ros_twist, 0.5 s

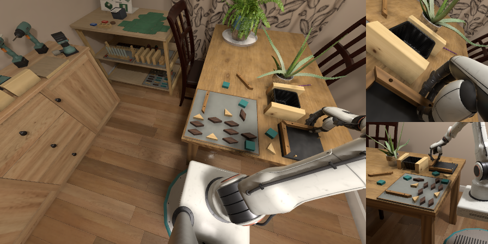R 530 -422 57, 2 0 -100, 100 0 2, 16, tips 22 48 176, 33 85 178, 9 85 178, -15 61 79, -31 60 72. Base. Camera 7 173 669, 50 14 -85, 27 -96 0

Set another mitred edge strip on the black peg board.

twist: {linear: {x: 0.000, y: -0.001, z: -0.004}, angular: {x: 0.00, y: 0.00, z: 0.00}}
gripper: {position: 0.001}
thumb: {thumb_x: 0.000, thumb_y: 0.000, thumb_z: 0.000}
index: {index_x: 0.000, index_y: 0.000, index_z: 0.000}
middle: {middle_x: 0.000, middle_y: 0.000, middle_z: 0.000}
ring: {ring_x: 0.000, ring_y: 0.000, ring_z: 0.000}
little: {little_x: 0.000, little_y: 0.000, little_z: 0.000}
cmd_vel: {linear: {x: 0.000, y: 0.000}, angular: {z: 0.000}}
